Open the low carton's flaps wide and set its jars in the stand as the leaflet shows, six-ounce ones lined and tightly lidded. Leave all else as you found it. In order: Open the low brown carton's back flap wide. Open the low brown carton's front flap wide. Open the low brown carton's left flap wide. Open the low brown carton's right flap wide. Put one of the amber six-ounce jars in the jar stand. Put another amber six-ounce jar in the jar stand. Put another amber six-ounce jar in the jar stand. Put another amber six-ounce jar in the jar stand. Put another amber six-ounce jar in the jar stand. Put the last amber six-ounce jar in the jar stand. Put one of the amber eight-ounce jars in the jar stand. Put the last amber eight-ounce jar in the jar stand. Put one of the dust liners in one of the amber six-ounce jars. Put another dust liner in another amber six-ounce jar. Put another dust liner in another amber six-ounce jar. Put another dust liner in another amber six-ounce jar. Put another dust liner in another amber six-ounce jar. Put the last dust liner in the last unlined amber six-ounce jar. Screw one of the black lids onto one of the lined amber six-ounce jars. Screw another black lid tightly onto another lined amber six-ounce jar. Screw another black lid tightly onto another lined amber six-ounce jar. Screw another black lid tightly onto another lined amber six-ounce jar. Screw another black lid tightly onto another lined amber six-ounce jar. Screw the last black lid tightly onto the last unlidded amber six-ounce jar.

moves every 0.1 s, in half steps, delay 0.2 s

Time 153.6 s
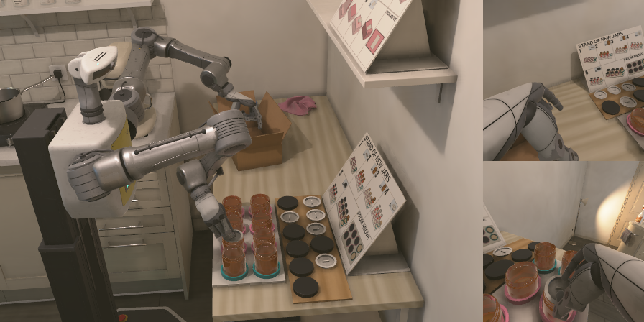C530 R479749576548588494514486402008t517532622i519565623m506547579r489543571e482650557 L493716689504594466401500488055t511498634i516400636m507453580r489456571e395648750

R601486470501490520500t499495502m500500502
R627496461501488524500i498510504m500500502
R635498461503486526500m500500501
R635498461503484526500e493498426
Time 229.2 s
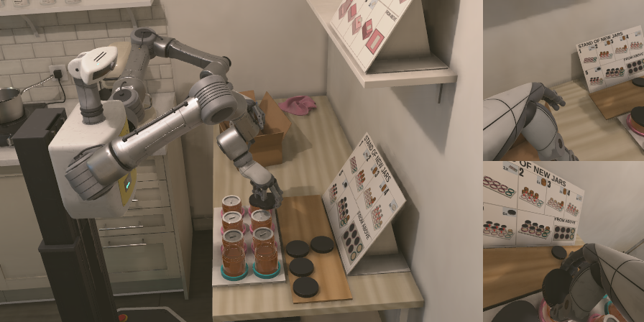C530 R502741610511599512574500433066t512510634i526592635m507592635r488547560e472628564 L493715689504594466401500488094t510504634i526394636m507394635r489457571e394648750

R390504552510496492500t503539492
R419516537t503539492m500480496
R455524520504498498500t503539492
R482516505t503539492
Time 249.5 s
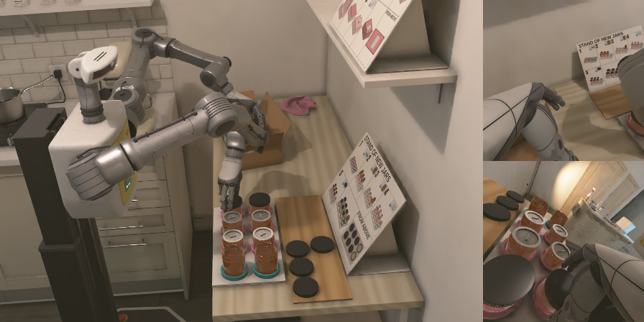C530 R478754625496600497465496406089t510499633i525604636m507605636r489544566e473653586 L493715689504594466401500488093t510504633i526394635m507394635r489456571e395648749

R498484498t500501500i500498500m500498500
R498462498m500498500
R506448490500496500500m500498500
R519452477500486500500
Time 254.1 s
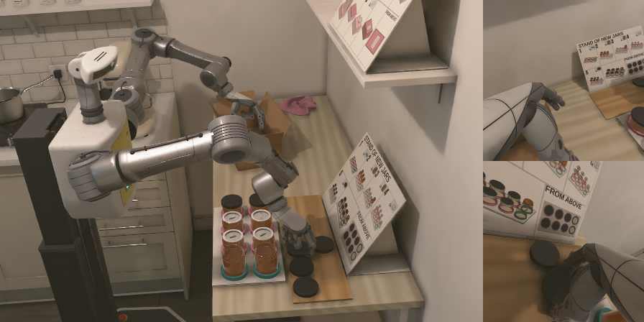C530 R530766574500600500577500436065t512512634i526593635m506593635r489544568e483650541 L493715689504594466401500488093t510504633i526394635m507394635r489456571e394648749

Rt503539491r500501497
R498496498t503539491r500501497
R498480498t503538491r500501497
R496456500t503538491
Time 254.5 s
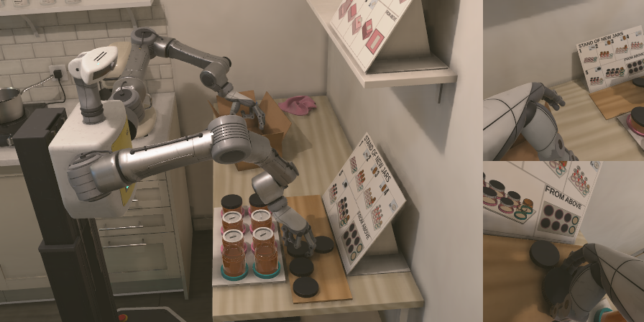C530 R530766574500600500577500436065t512512634i526593635m507593635r489544564e483650541 L493715689504594466401500488093t510504633i526394635m507394635r489456571e394648750

R486426509504500496500t503538491r500501498
R475406517510500492500t503538491
R457402532514500489500t503538492r500502499
R442414544516500487500t503538492
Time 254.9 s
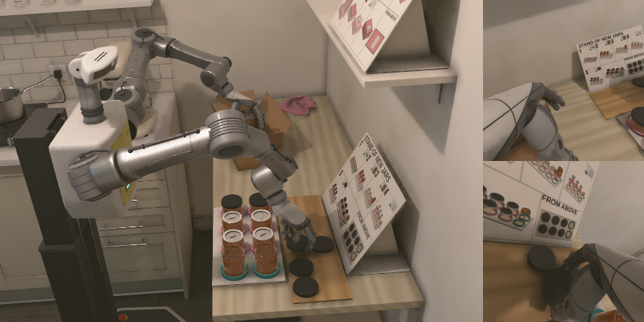C530 R529756576502600502577500436065t512512634i526593635m507593635r489545561e480639539 L493716689504594466401500488093t510504633i526394635m507394635r489456571e394648750

R424446559516500487500t503538491
R411478571514500489500t503538491
R409496574514500489500t503538491
R414502567514500489500t503538491
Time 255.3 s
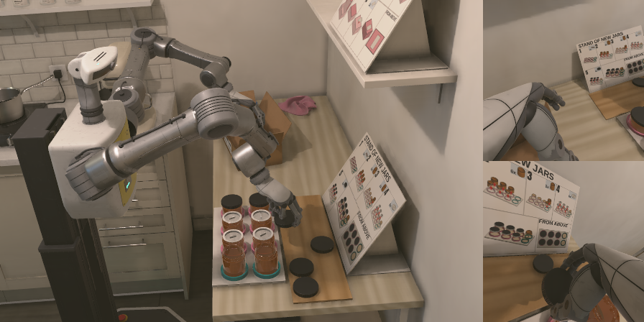C530 R516741586511599512577500436065t512512634i526593635m507593635r489547560e474628542 L493715689504594466401500488093t510504633i526394635m507394635r489456571e394648750

R438512548510500494500t502538491
R461522527506500496500t502538492
R484518509t502538492
Rt502538491
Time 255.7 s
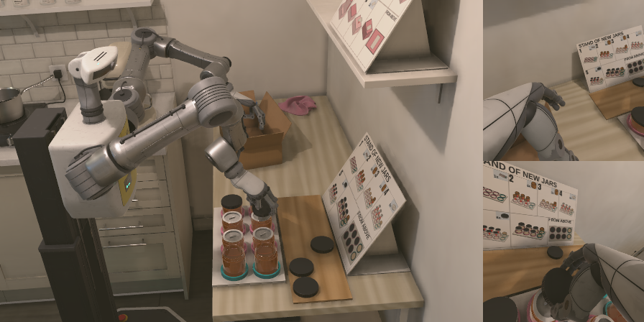C530 R503742598517597520577500436065t512512634i526593635m507593635r489547560e474628550 L493716689504594466401500488093t510504633i526394635m507394635r489456571e395648750

Rt502538491
Rt502538491
R496500498t502538491
R498510498t502538491
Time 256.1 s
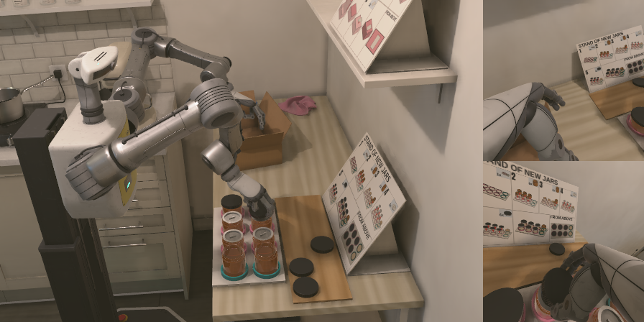C530 R501744599518596521577500436065t512512634i526593635m506593635r489547560e475630553 L493715689504594466401500488093t510504633i526394635m507394635r489456571e395648749

R498522498t502538491
R498522498t502538491
R498516498t502538491
R502506504t502538491
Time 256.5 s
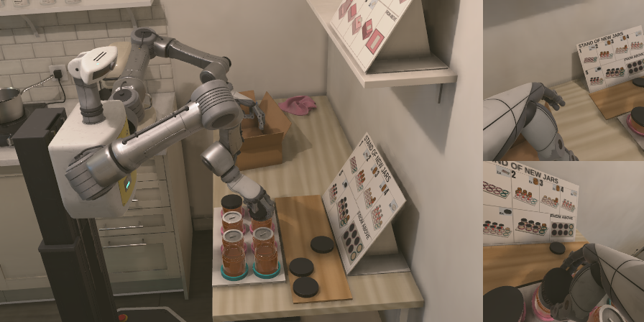C530 R501747600517596521577500436065t512512634i526593635m506593635r489547560e476633554 L493715689504594466401500488093t510504633i526394635m507394635r489456571e395648750

R506502508498500502500t502538491
R508502510488500510500t502538491
R508506510477500519500t502538491
R508508508471500523500t502538491
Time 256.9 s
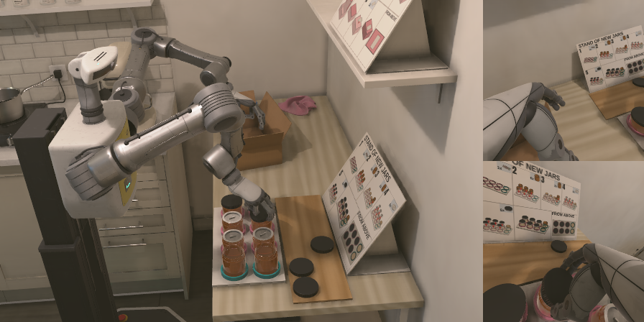C530 R502749601516597519577500436065t512512634i526593635m506593635r489547560e476634555 L493715689504594466401500488093t510504633i526394635m507394635r489456571e395648750

R504510506473500523500t502538491e503522530
R500510500485500517500t502538491e503518520
R496508496t502538491e502510508
Rt502538491e502504500
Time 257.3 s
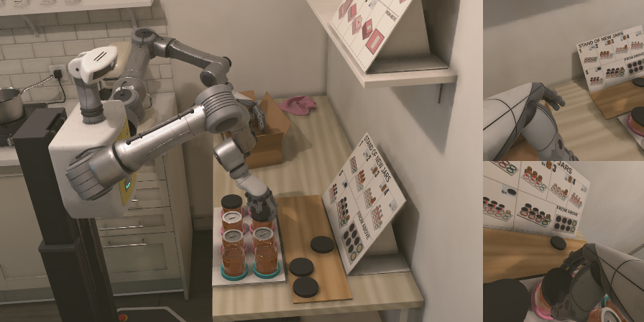C530 R503751602502600502576499436065t512512634i526593635m506593635r489547560e477637560 L493716689504594466401500487093t510504633i526394635m507394635r489456571e395648749

Rt502538491
Rt502538492
Rt502538492
Rt501538491
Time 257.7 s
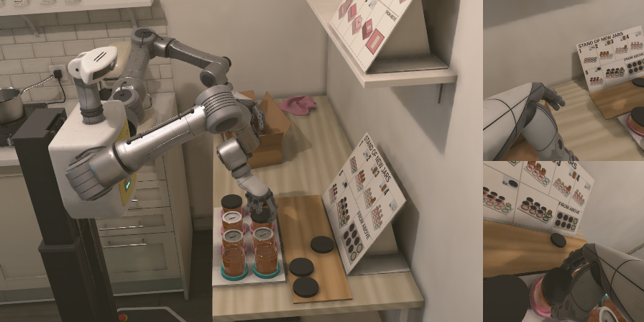C530 R503752601499600500576501436065t512512634i526593635m506593635r489547560e477638561 L493715689504594466401500488093t510504633i526394635m507394635r489456571e395648749

R496504498t501538491
R498508498500504498500t501538491
R498508498500524498500t501538492m501480496
R498508498500548500500t501538492
R498508498500576500500t501538492
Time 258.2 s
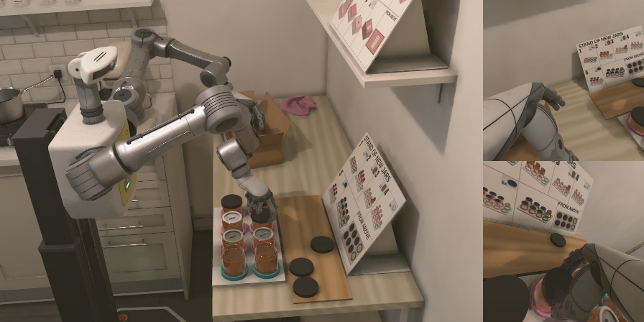C530 R503752601500600500572500431065t512512634i526593635m507593635r489547560e477639561 L493715689504594466401500488093t510504633i526394635m507394635r489456571e395648749

R500508498500594500500t501538492
R500508498500602500500t501538492
R498508498500602500500t501539491
R498508498500604500500t502539491
